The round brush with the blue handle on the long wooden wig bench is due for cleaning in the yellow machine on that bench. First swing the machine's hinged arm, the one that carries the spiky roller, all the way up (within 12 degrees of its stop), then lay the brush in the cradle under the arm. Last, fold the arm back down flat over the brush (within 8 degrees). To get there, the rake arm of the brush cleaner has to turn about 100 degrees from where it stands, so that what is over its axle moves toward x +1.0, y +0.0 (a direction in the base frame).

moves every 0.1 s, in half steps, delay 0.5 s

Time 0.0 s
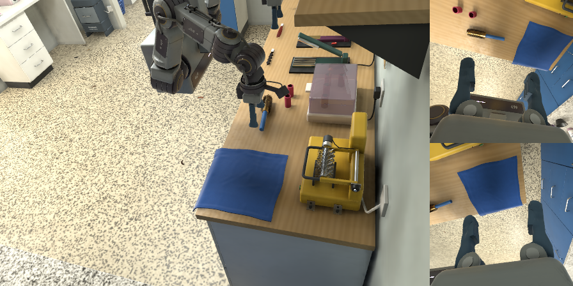C543 R499655435500600500469500405072e451585478 L527633531500600500469500405072e480584579

hold
B500496496
B500487486
B500475471
B501463458
B502452447
B504444438
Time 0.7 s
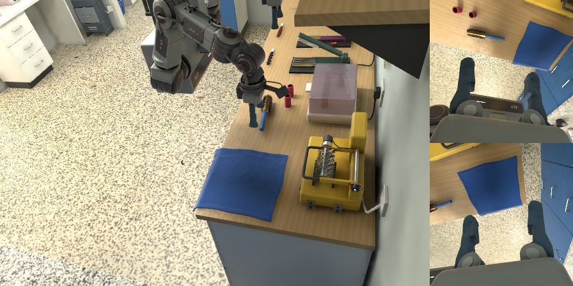C543 R499655435500600500469500405072e451585478 L527633531500600500469500405072e480584579

B504440432
B504438430
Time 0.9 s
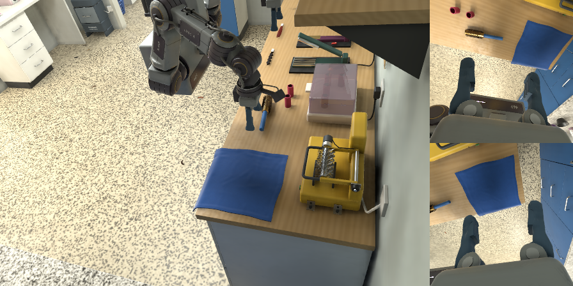C543 R495655430500600500467500406072e449585475 L526633525500600500467500406072e480584576

B504438430
B504441434
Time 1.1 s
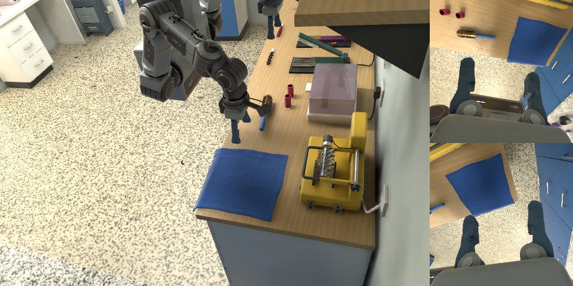C543 R484655417500600500460500408072e443585467 L522633510500600500460500408072e480584566

B504447440
B504456449
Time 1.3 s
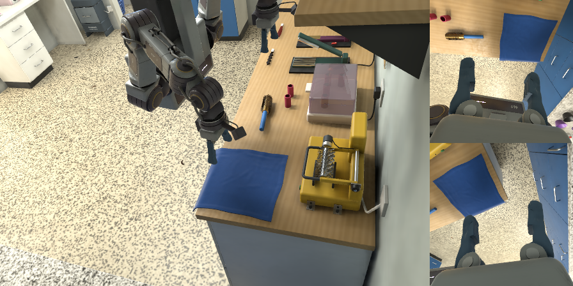C543 R468655400500600500451500413072e432585455 L514633489500600500451500413072e478584550

B503466461
B502477475
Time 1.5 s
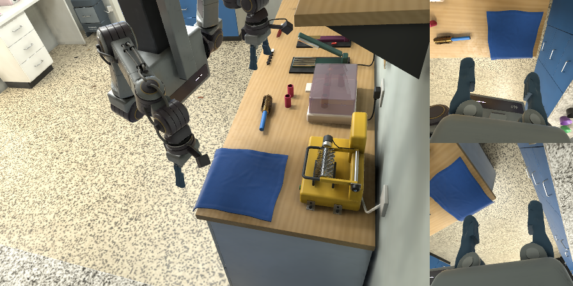C543 R448655384500600500442500419072e419585442 L504633467500600500442500419072e475584532

B501490488
hold
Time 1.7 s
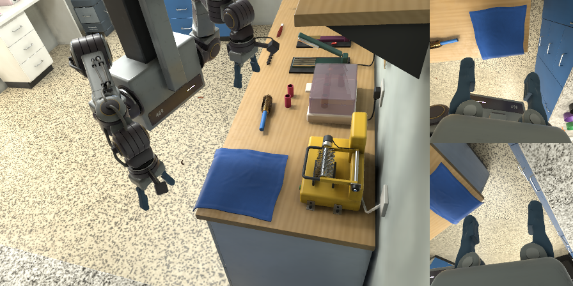C543 R429654370500600500434500425072e405585432 L493633447500600500434500425072e470585514

hold
hold
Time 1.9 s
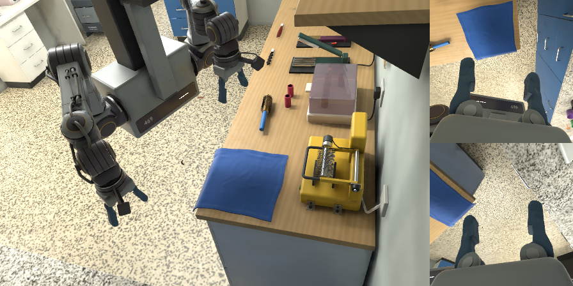C543 R414654362500600500428500430072e394585424 L484633434500600500428500430072e465585501

hold
hold
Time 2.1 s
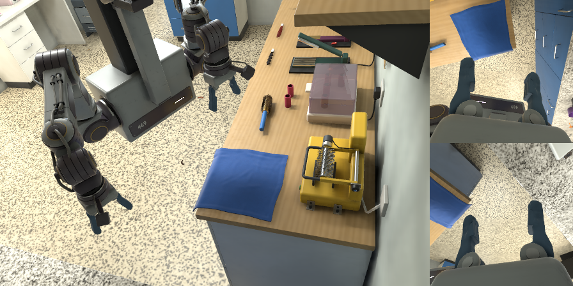C543 R407654359500600500426500432072e387585421 L479633429500600500426500432072e462584495

L509516507501504498464
L518536516504508495500
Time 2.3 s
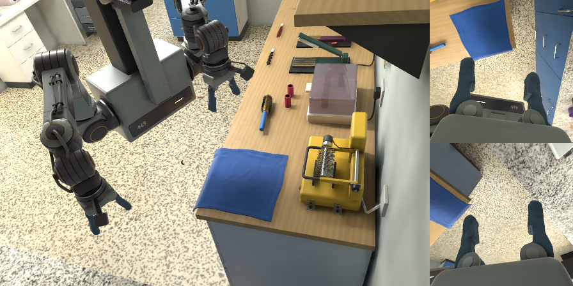C543 R407655359500600500426500433072e386585420 L479633429500600500426500433072e462584494

L532570532505516489500
L545598546508522486500
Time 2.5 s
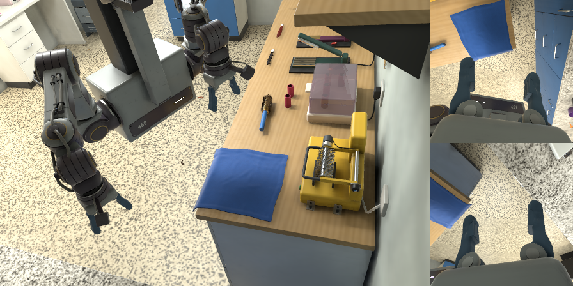C543 R407655359500600500426500432072e387585421 L479633429500600500426500432072e462584495

L555618553509528482500
L561622555509532477500
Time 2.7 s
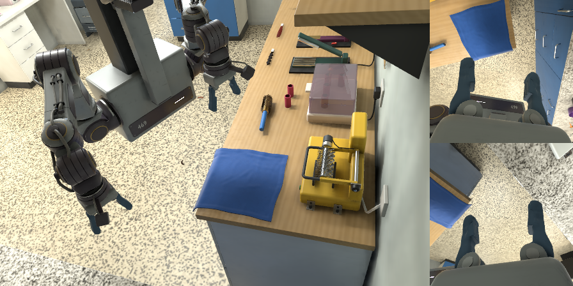C543 R407655359500600500426500432072e387585421 L479633429500600500426500433072e462584495

L568622553509536476500
L574622553508538473500
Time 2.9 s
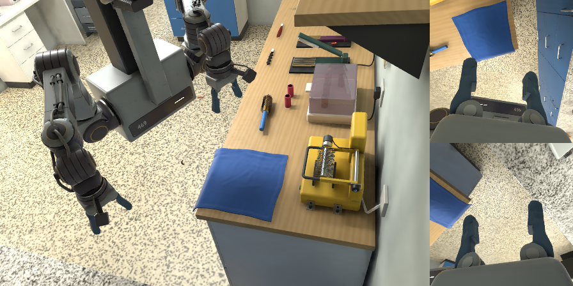C543 R407655359500600500426500432072e387585421 L481637431502600501424502435062e462584495

L577624549506540471500e519518464
L577626549503542468500e531524457
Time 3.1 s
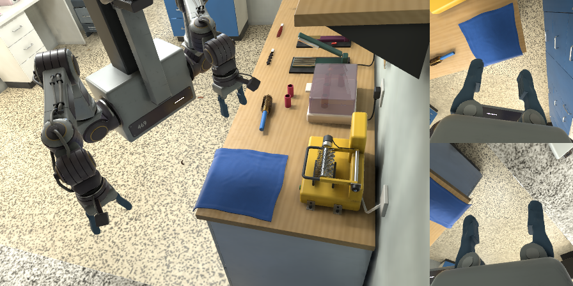C543 R407655359500600500426500433072e387585421 L485647435507600503420507441045e463584496

L576626547502544465500e534532447
L573626544500548463500e533544435
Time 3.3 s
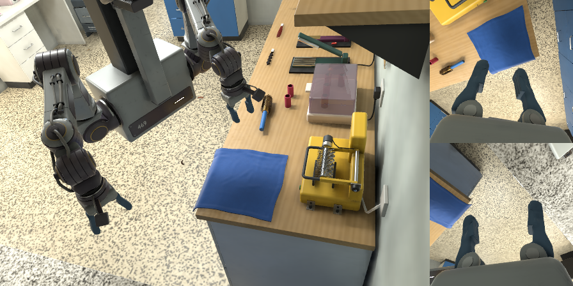C543 R407655359500600500426500433072e387585421 L491658439514599505415514449036e463584496

L573624536497552460500e555560431
L571620527494556457500e570580429
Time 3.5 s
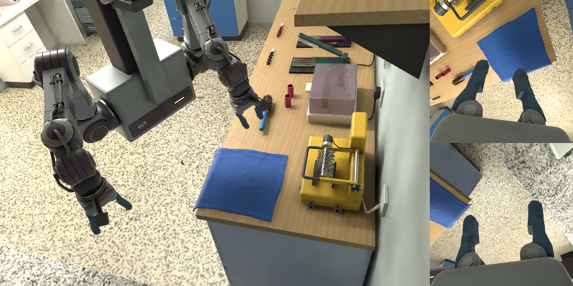C543 R407655359500600500426500433072e387585421 L498669444522597506411522460036e463585494

L569610514488558455500
L563598504486560456500
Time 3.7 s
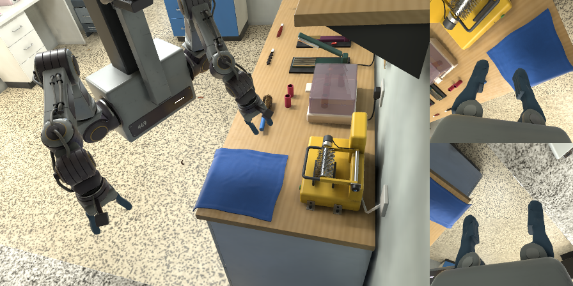C543 R407655359500600500426500433072e387585421 L505680448531595503409531471036e466587490

L554578495482556462500
L545560488482550468500
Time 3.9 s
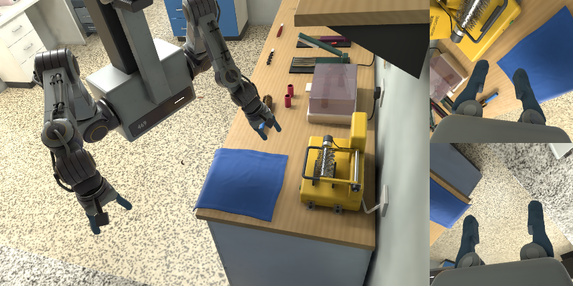C543 R407655359500600500426500433072e387585421 L511692452541591498410541485036e469590485

L532538489484536475500
L520520489488524482500
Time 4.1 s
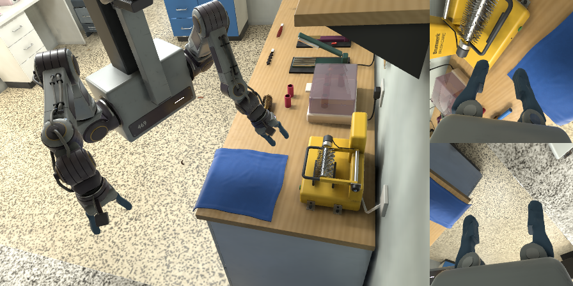C543 R407655359500600500426500433072e387585421 L516700454549587491413549495036e475597478

L510508493493514490500
hold
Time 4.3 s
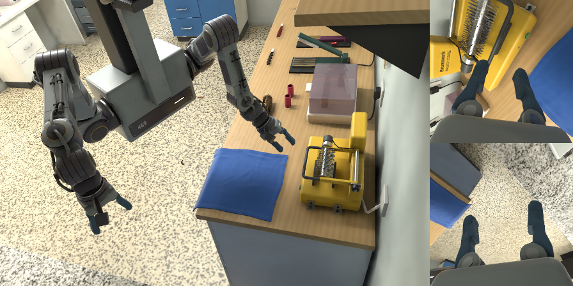C543 R407655359500600500426500433072e387585421 L522709454557579479420560508036e482606472

hold
hold
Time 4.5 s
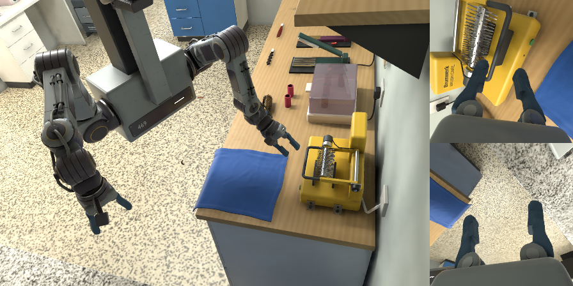C543 R407655359500600500426500433072e387585421 L527716453560571463430569518036e487614470

hold
L508506494
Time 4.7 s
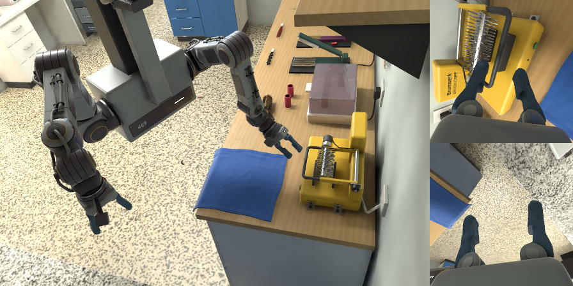C543 R407655359500600500426500433072e387585421 L528717452561566457435573520036e490618469

L516514488
L527524479
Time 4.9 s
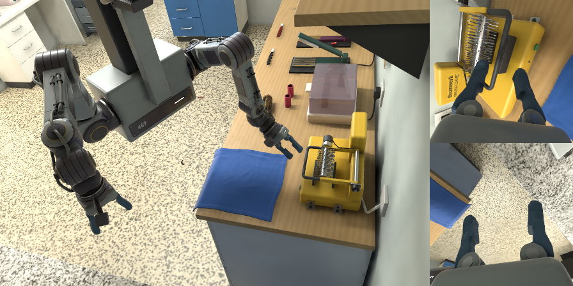C543 R407655359500600500426500433072e387585421 L529718452561565455436574521036e490619469

L535532473
L537536471
L535534473500500500487
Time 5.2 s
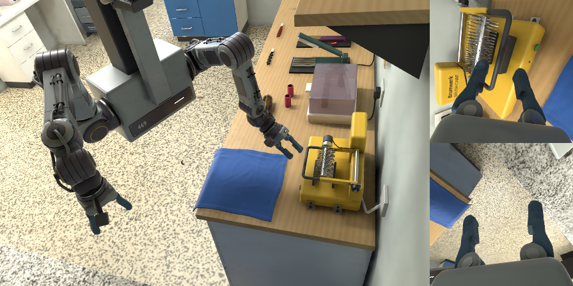C543 R407655359500600500426500433072e387585421 L529718452561565455436574521036e490619469

L527528479
L518518487500500500472
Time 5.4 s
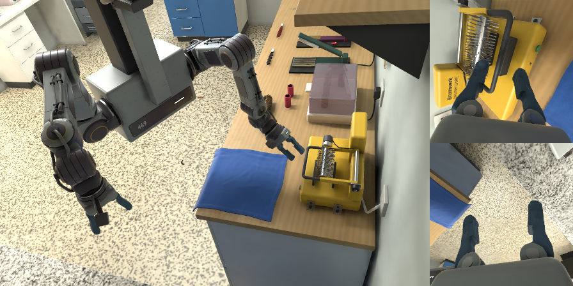C543 R407655359500600500426500433072e387585421 L531719451561565455436574521036e491620468

L510510493
hold
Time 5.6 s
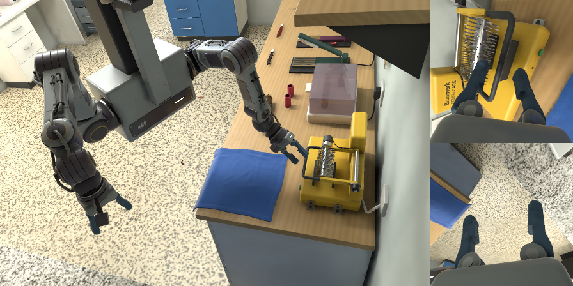C543 R407655359500600500426500433072e387585421 L534722448561565455436574521036e492623468

hold
hold
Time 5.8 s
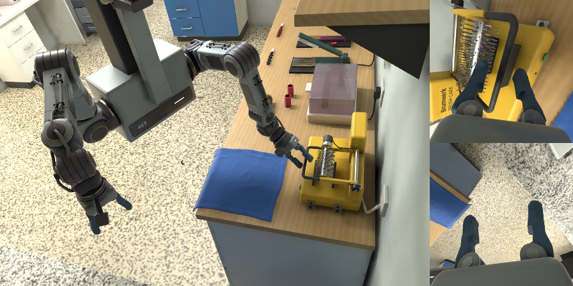C543 R407655359500600500426500433072e387585421 L537725446561565455436574521036e493627467

hold
L499498502
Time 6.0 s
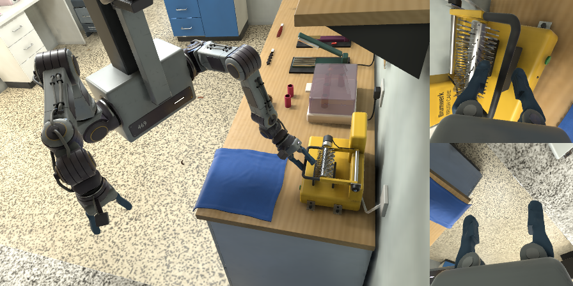C543 R407655359500600500426500433072e387585421 L539727445561565455436574521027e494629467

L501488502
L504470501
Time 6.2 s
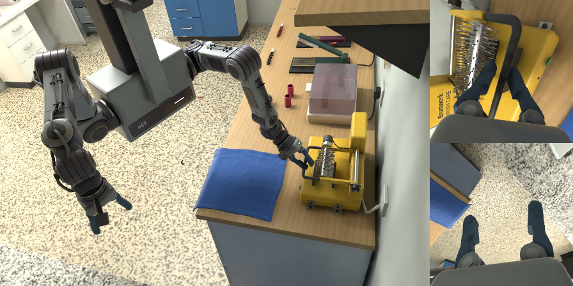C543 R407655359500600500426500433072e387585421 L539727444561565455436574521010e494630467

L511442499501500502500
L520416495
L534400491501500504500
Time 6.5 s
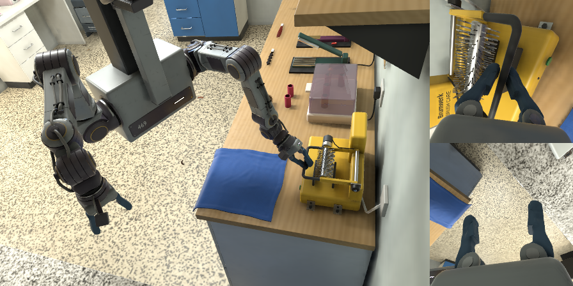C543 R407655359500600500426500433072e387585421 L539727444561565455436574521006e494630467

L544396486
L556402481501500504500
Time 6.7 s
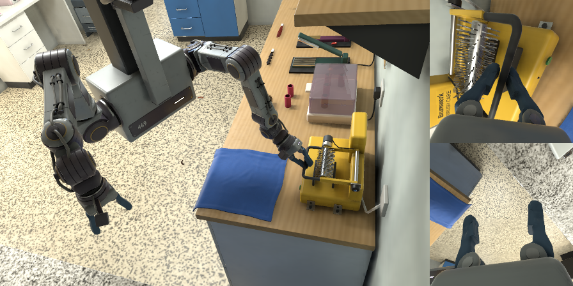C543 R407655359500600500426500433072e387585421 L539727445561565455436574521006e494629467

L563410476501500504500
L570418474501500504500
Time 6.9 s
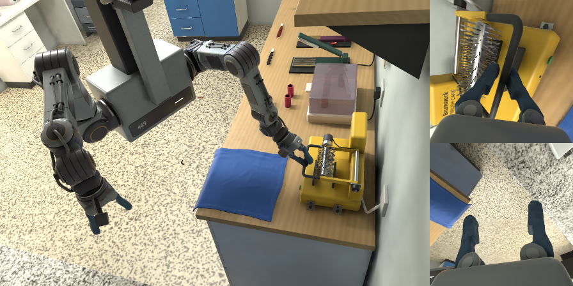C543 R407655359500600500426500433072e387585421 L539723445561566455436574521007e493625468

L575422472501500504500
L585430470
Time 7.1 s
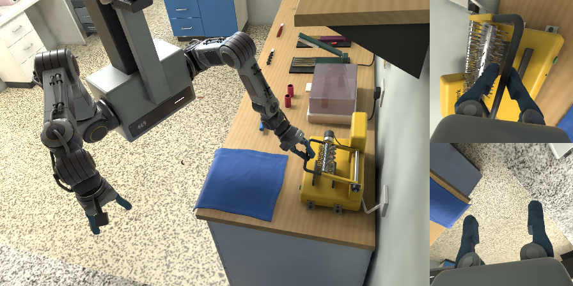C543 R407655359500600500426500433072e387585421 L541715444560566455435573521007e491618470

L592440470501500502500
L598456470
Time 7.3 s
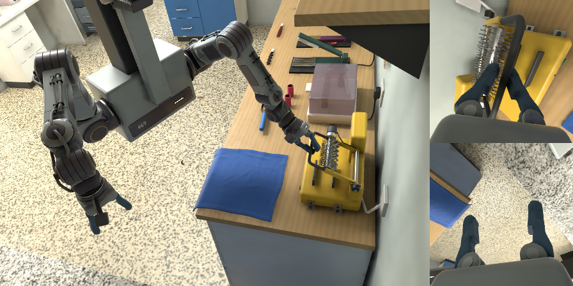C543 R407655359500600500426500433072e387585421 L545706443559567456434572521006e490612473

L602468471
L598480472
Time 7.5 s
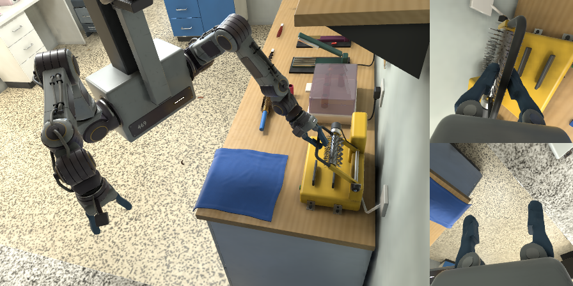C543 R407655359500600500426500432072e387585421 L551699441558568456433571522006e490608476

L591490474
L568496482
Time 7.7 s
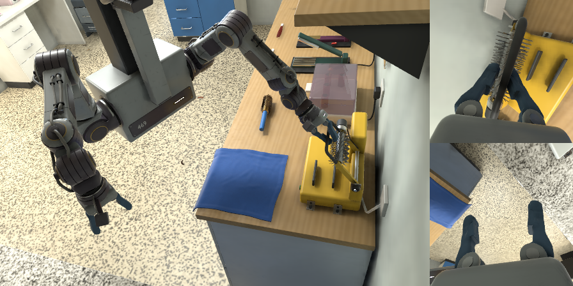C543 R407655359500600500426500433072e387585421 L558693438557569456432570522006e491607478

L546498490
L524500496
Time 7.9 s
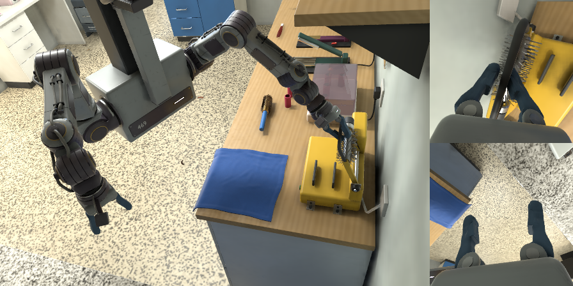C543 R407655359500600500426500433072e387585421 L567689435557570457431569522006e495609480

L508500500498500499519
L502500501
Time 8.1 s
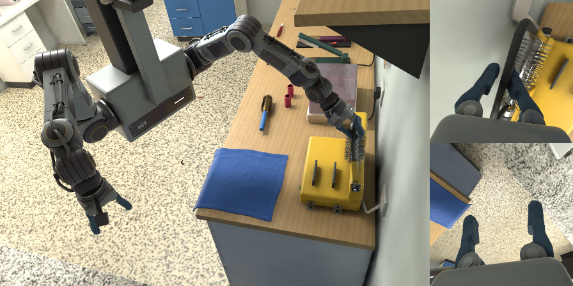C543 R407655359500600500426500433072e387585421 L575687433556570457431569523006e499614480

hold
hold
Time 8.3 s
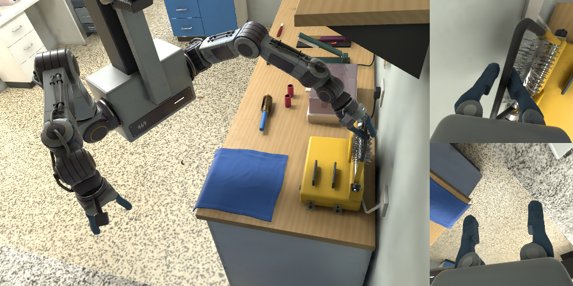C543 R407655359500600500426500433072e387585421 L582687431556571457431569523007e503620481

hold
hold
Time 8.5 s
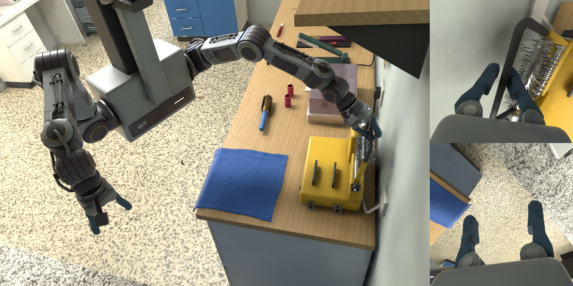C543 R407655359500600500426500433072e387585421 L585687430556570457431569523006e505623481

hold
hold
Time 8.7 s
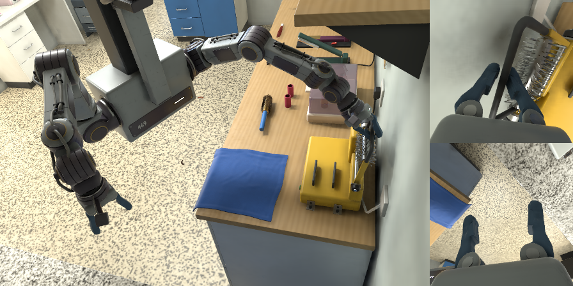C543 R407655359500600500426500432072e387585421 L585687430556570457431569522006e505623481

hold
hold
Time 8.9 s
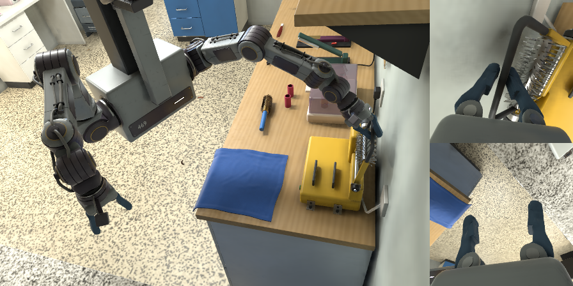C543 R407655359500600500426500432072e387585421 L585687430556570456431569522006e505623481

hold
hold
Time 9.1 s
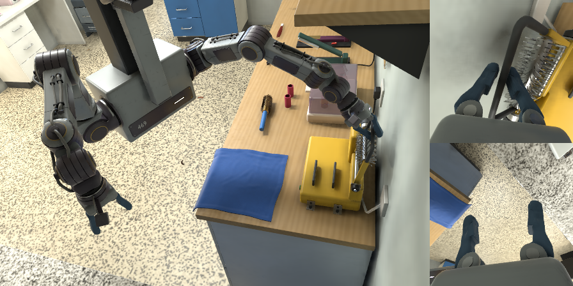C543 R407655359500600500426500433072e387585421 L585687430556570456431569522011e505623481

L490490507
L478476519500498500500
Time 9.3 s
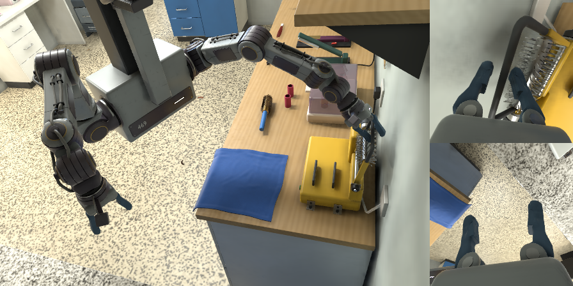C543 R407655359500600500426500433072e387585421 L585687430556570456431569522026e505623481

L459456540502494501500
L445444561503488503526e450402523
L437444575506470508500
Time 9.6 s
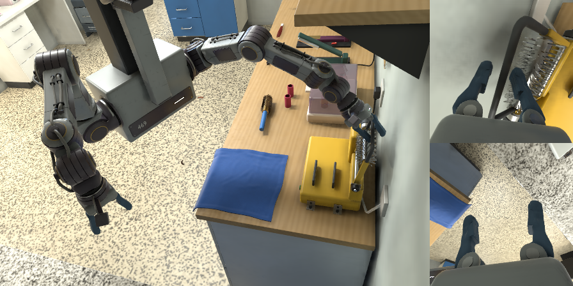C543 R407655359500600500426500433072e387585421 L585687430556570456431569522026e505623481

L437456582509452513500
L440468587510438517500
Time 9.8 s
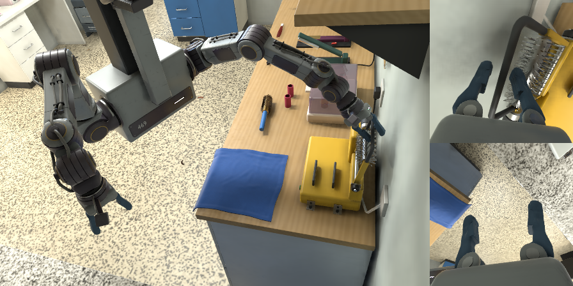C543 R407655359500600500426500433072e387585421 L584686431557570456431569522026e505622481

L441478589509432519500
L446486595507430521500
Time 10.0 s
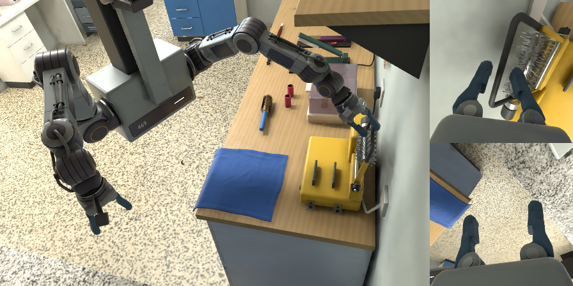C543 R407655359500600500426500433072e387585421 L580682434557570458431569521026e502616482

L447492597506430523500
L448498602504430522500
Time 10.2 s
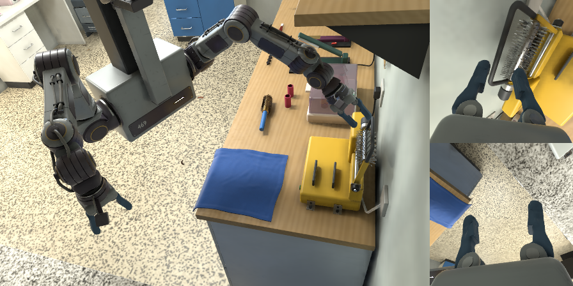C543 R407655359500600500426500433072e387585420 L575677441560572464428567515036e497607484

L447504603502430521500
L448514608498430520500
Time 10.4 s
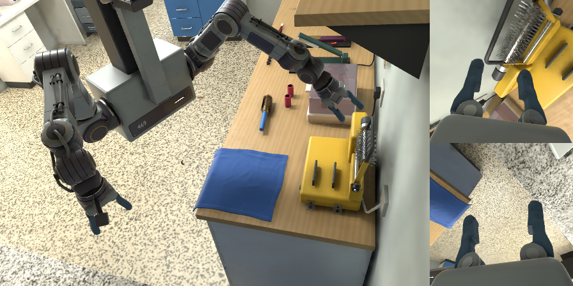C543 R407655359500600500426500433072e387585420 L569674449561576477423563503052e490601484

L450522610496432522500
L448528610494432521500
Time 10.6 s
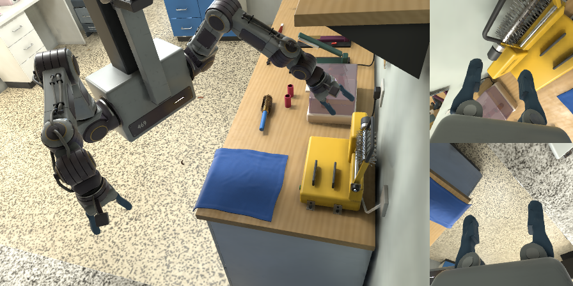C543 R407655359500600500426500433072e387585420 L564673457560580491420559487052e485597484

L448532608492430521500
L447534605490430520500
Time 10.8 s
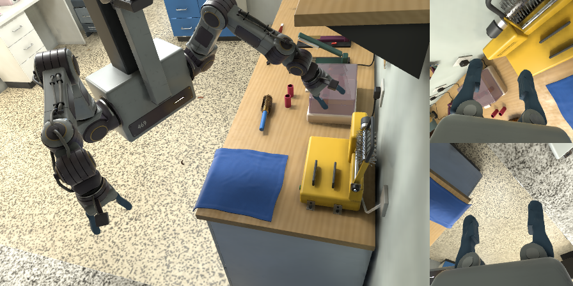C543 R407655359500600500426500433072e387585420 L560673466555583503421554471052e482595486

L447538603489432518500
L450542602487432517500
